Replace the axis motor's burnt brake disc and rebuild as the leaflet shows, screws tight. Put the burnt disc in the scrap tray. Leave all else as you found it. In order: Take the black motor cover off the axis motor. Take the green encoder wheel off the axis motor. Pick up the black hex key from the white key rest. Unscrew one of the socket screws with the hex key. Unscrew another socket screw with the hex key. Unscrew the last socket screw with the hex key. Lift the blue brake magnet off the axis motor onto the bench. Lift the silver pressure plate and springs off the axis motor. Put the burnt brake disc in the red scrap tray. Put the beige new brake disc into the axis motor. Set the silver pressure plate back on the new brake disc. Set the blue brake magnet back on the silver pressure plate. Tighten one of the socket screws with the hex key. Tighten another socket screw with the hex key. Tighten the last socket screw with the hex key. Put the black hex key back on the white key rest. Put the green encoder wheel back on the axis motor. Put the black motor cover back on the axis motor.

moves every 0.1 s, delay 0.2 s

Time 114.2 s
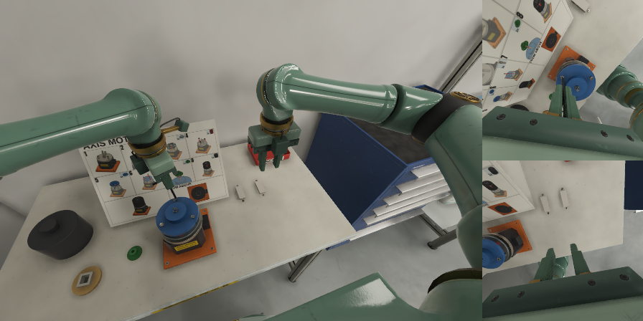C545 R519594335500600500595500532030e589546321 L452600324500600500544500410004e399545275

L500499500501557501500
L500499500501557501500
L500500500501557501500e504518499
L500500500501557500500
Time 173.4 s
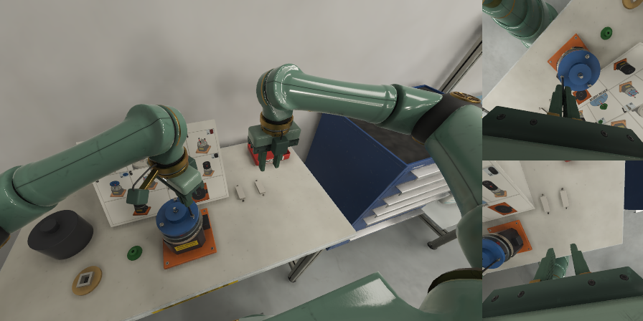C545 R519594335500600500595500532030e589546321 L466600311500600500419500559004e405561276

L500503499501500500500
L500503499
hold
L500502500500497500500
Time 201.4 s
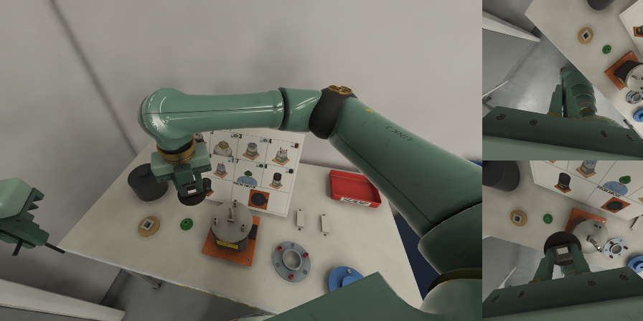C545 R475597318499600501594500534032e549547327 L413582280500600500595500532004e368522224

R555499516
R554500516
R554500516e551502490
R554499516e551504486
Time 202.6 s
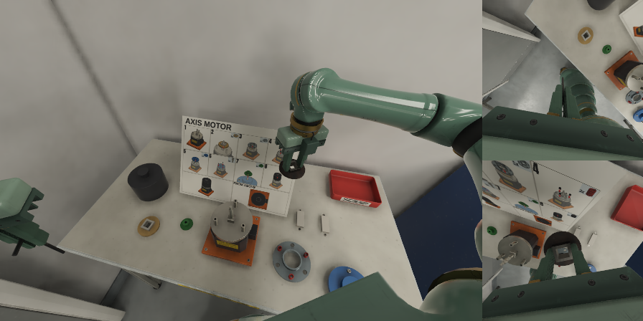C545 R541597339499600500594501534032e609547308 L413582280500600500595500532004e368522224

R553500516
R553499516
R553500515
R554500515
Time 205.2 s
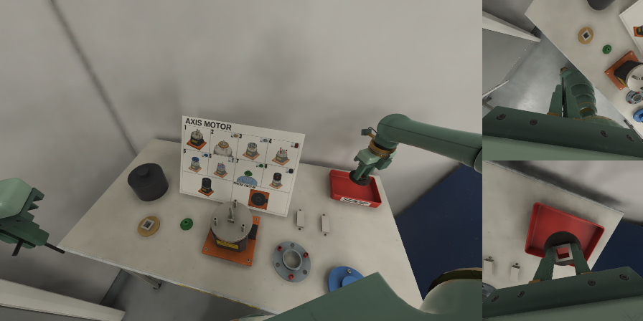C545 R609635361500600500594500534032e620554294 L413582280500600500595500532004e368522224

R500515499
R500530499
R500535499
R500529499501500499500
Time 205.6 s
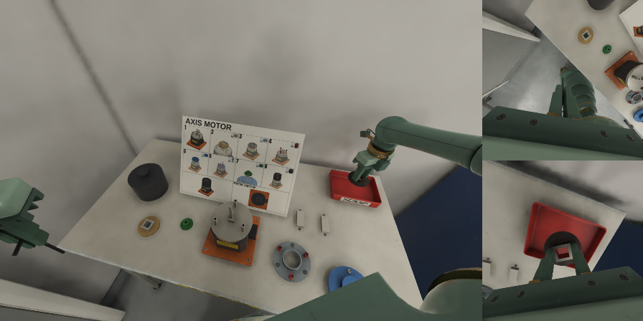C545 R609641361499600499594501534032e618557296 L413582280500600500595500532004e368522224

R500520498
R500514499
R501511499
R499510500
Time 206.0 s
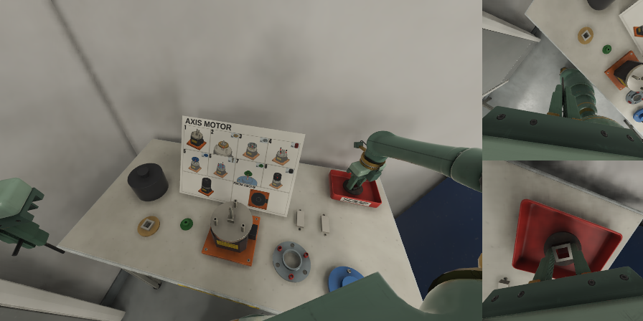C545 R609650361500600500594500533032e616561297 L413582280500600500595500532004e368522224

R500505500
hold
hold
R500501499500500500514
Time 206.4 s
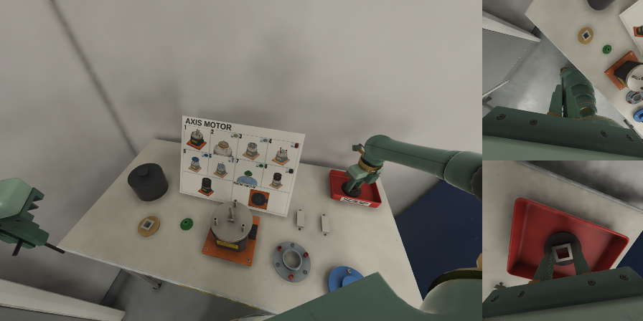C545 R609653361500600500594500533032e615563298 L413582280500600500595500532004e368522224

hold
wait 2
R500498500
R500483500
R500465500
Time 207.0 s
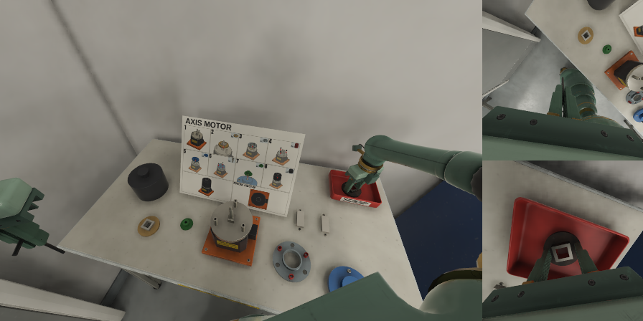C545 R609654361500600500594500533046e615563298 L413582280500600500595500532004e368522224

R500451500500500500500
R500445500
R499442500
R498442499
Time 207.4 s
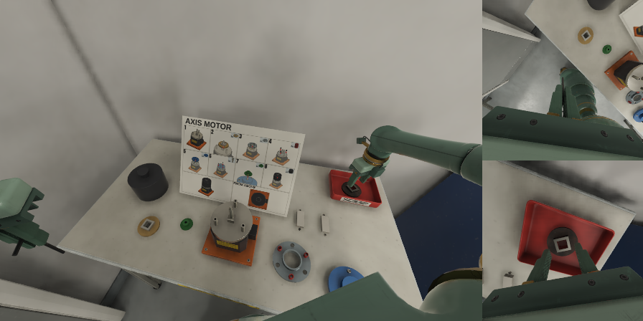C545 R609642361500600501594500534046e619557295 L413582280500600500595500532004e368522224

R493442498499500501500
R487444496
R476449494
R467456491
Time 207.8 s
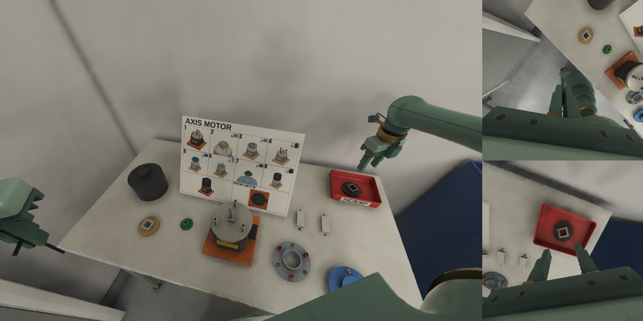C545 R608618360500600501594499534046e624548291 L413582280500600500595500532004e368522224

R457467488
R451476486
R447486485499501501500e494498510
R445493484
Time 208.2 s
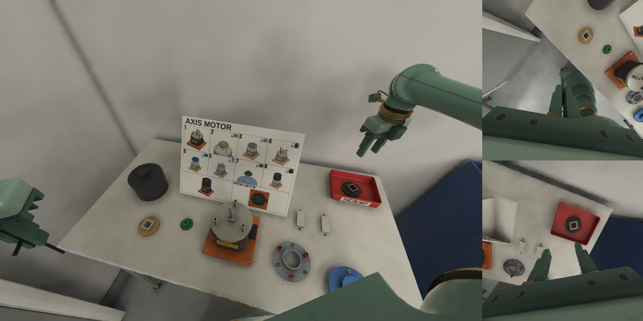C545 R593599356501600501594499534046e624544291 L413582280500600500595500532004e368522224

R443497483
R443499483
R444500484
R444500484
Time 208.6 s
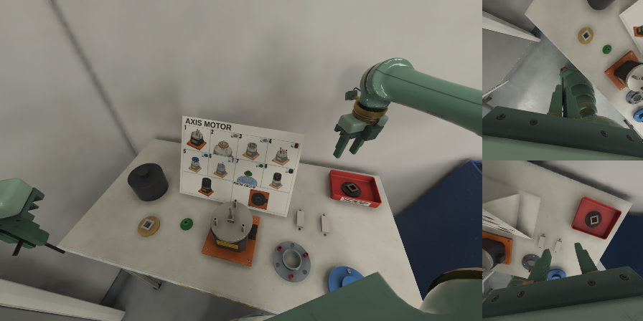C545 R570596349500600500594500533046e619545298 L413582280500600500595500532004e368522224

R444500483
R445499483500500500500
R445499483
R445499483
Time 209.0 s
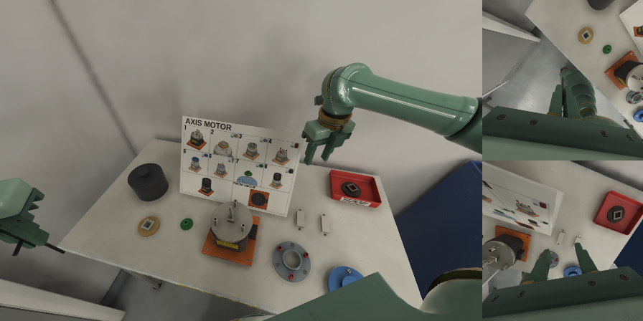C545 R547596342500600500594500533046e609548308 L413582280500600500595500532004e368522224

R445500483
R445499484
R445500484500501501500
R445499483
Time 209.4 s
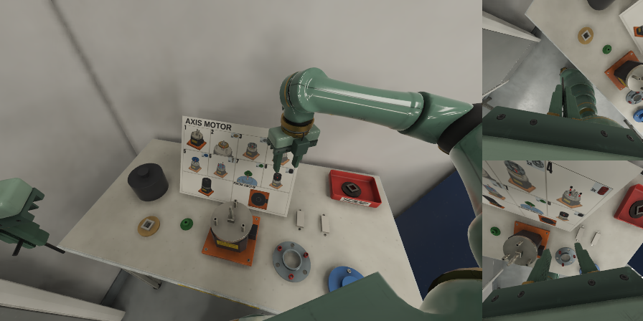C545 R525596335501600500594499533046e592548319 L413582280500600500595500532004e368522224

R446499483
R445500483e448500513
R445500484e446502509
R445500483e446500505
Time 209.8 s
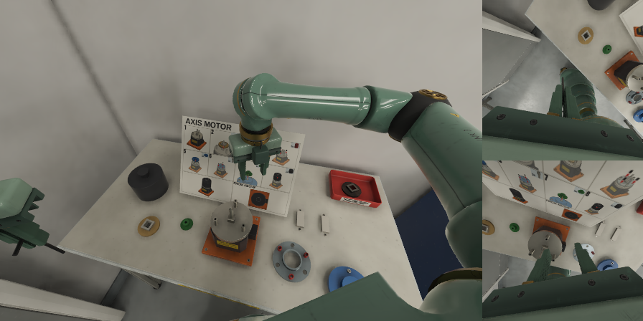C545 R502596328500600500595500532046e571547326 L413582280500600500595500532004e368522224

R445499483e446498501
R446499483e447498497
R446499484e447500493
R447500484e447501489
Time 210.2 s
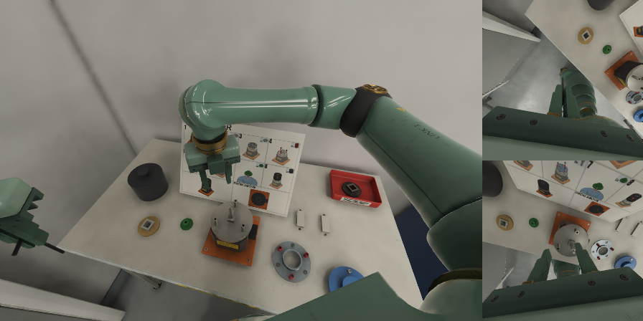C545 R479596320500600500595500532046e548546327 L413582280500600500595500532004e368522224

R456500487e457501488
R468499491e469500490
R484500495e483502494
R495500499
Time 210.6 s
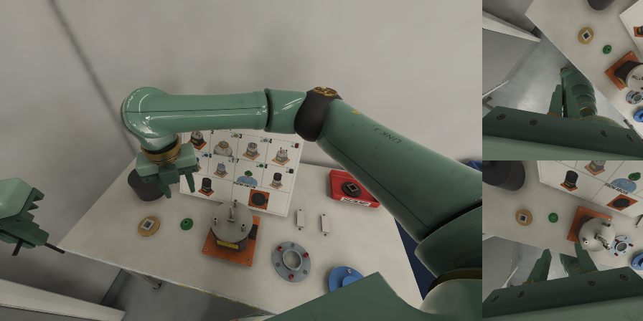C545 R461596315501600500595499532046e533546323 L413582280500600500595500532004e368522224

hold
R501500500500501500500
hold
hold
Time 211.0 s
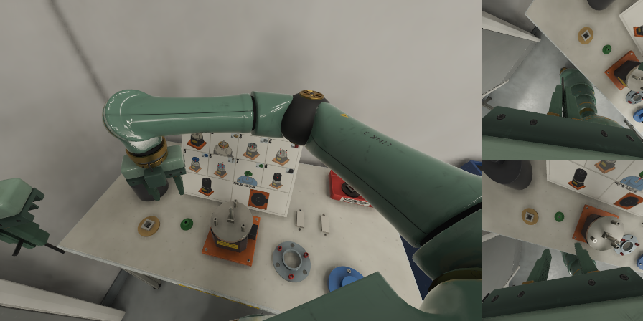C545 R457596314500600500595500532046e528546321 L413582280500600500595500532004e368522224

hold
hold
R501499500
R502499500
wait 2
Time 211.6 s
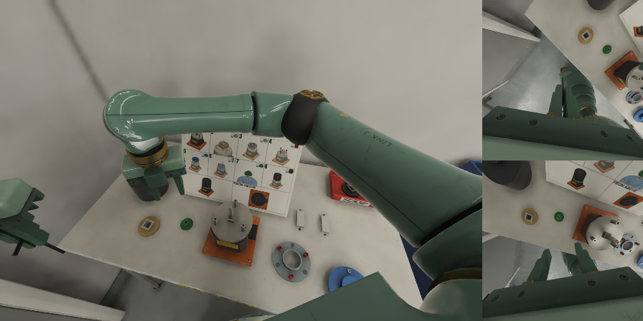C545 R457596314500600500595500531046e529546321 L413582280500600500595500532004e368522224

R500500499
hold
B501501505
B503506517
B506513534
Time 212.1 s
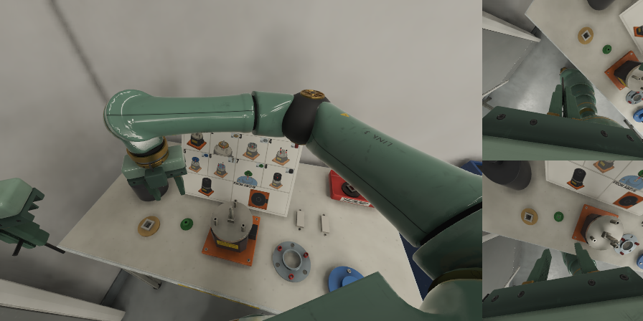C545 R457596313500600500595500531046e529546322 L413582280500600500595500532004e368522224

B508519549
B510523561
B511526568
B511527569
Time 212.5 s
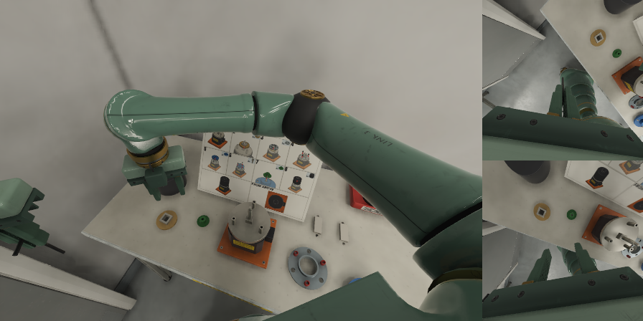C546 R457596313500600500595500531046e532546321 L413582280500600500595500532004e369522227

B510525564
B509520553
B507515540
B504508522
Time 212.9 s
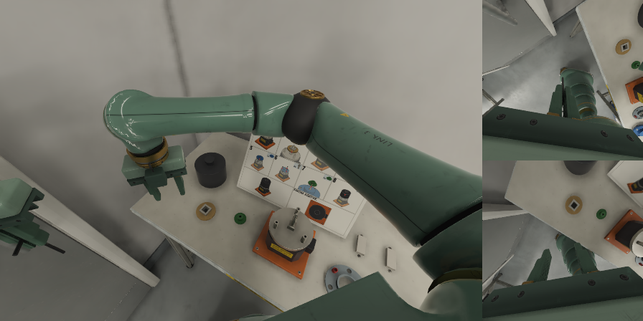C545 R457597313500600500595500531046e530546322 L413582280501600500595499532004e369522224

hold
hold
hold
hold
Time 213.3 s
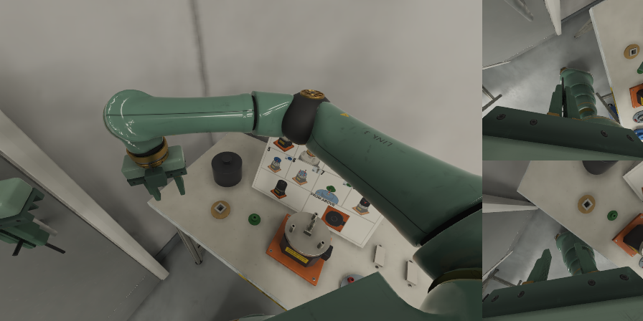C545 R457596314500600500595500531046e529546322 L413582280500600500595500532004e368522224

R501500501500499500500
R511500510500491500500
R522501521500482500500
R530506530500474500500
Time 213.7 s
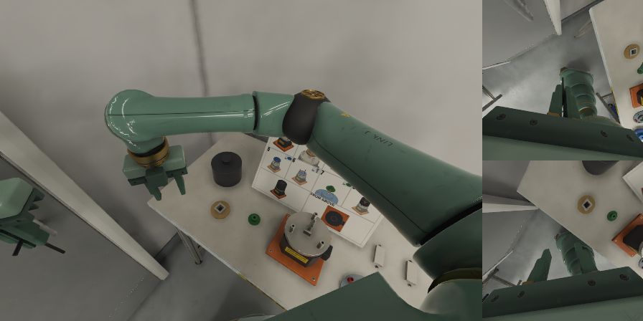C545 R458597314500600500595500533046e529546322 L413582280500600500595500532004e368522224

R532512532500470500500
R531522531500469500500e529529501
R528530527500473499500e524534497
R522539521500484499500
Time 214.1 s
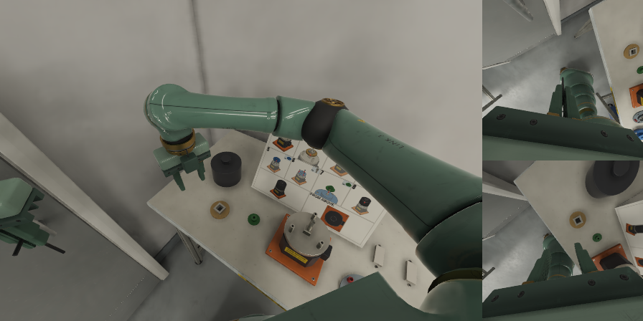C545 R471601328500600500572500569046e543555324 L413582280500600500595500532004e368522224

R516544515
R510547508501499500500
R506549504
R503550502
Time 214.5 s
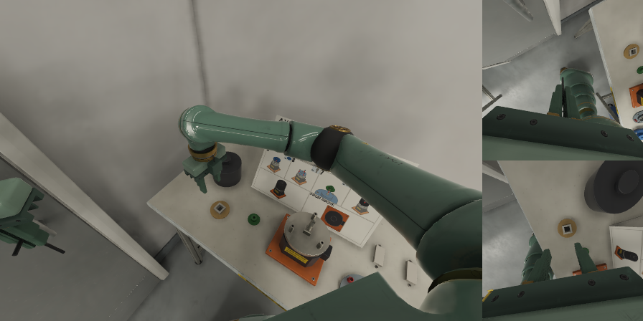C545 R478619335500600500561500579046e548568321 L413582280500600500595500532004e368522224

R501548500
R499541499
R499531499
R500517499
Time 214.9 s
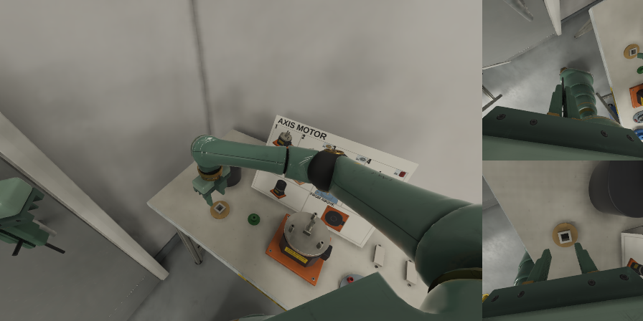C545 R479636335501600500561500579046e548576317 L413582280500600500595500532004e368522224

hold
hold
R499499500500500500500
hold
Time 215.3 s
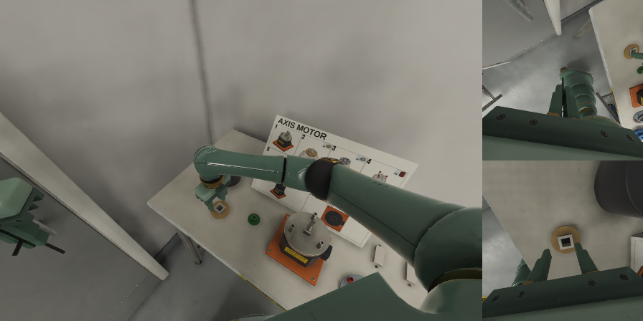C545 R478643335500600500561500579046e547580315 L413582280500600500595500532004e368522224

hold
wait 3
R499499499
hold
hold
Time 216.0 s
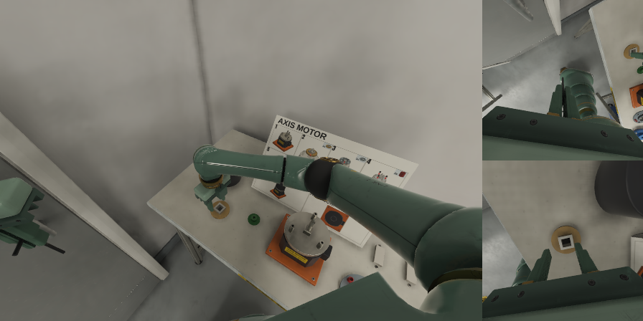C545 R478643335500600500561500579046e547580315 L413582280500600500595500532004e368522224

hold
R504514503
R507526505500501500500
R506529503
R502521501
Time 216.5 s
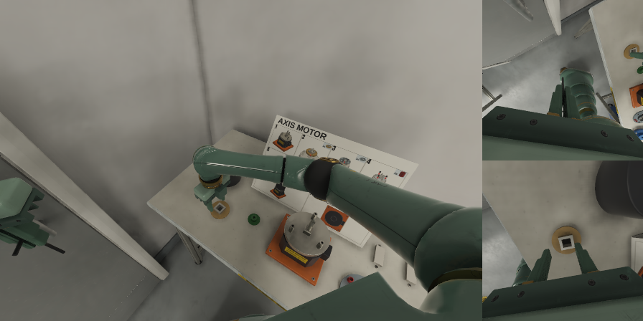C545 R479646336500600500562500579046e547582313 L413582280500600500595500532004e368522224

R501512500
hold
hold
hold
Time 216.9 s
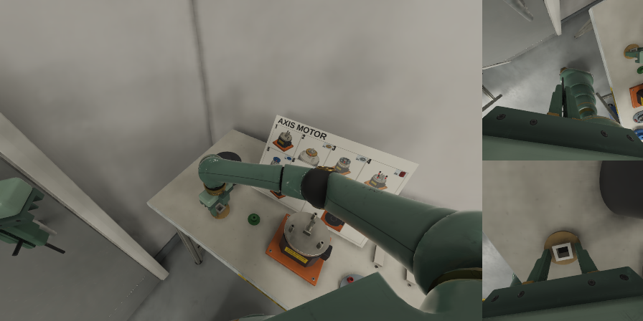C545 R480654337500600500562500578046e546584312 L413582280500600500595500532004e368522224

R500499499500500500460
R500499499500500500460
R500500500500500500463
hold
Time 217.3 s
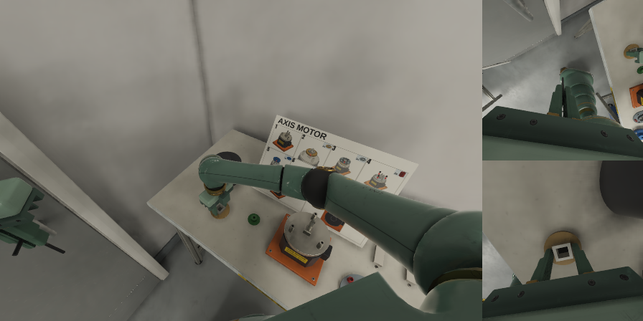C545 R480654337500600500562500578032e546585312 L413582280500600500595500532004e368522224

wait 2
R500484500
R500468500
R500455500
R500451499
